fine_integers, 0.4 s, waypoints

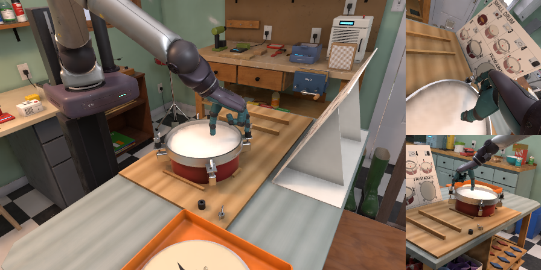R 619 164 116, 0 0 -100, 62 78 0, 54, tips 15 -1 125, 14 93 125, 6 43 74, -10 40 66, -22 39 59. Base. Camera 1039 -318 469, -64 58 -50, 69 72 -5
61856,16427,11568,10341,29635,16,5410,1513,-77,12478,1443,9332,12530,563,4335,7402,-984,3981,6577,-2157,3902,5930,0,0,0

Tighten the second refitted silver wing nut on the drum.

63794,20490,11739,10279,29673,-27,4364,1516,1251,12486,1540,9537,12537,584,4335,7381,-986,3986,6576,-2075,3897,5979,-22,-11,-1
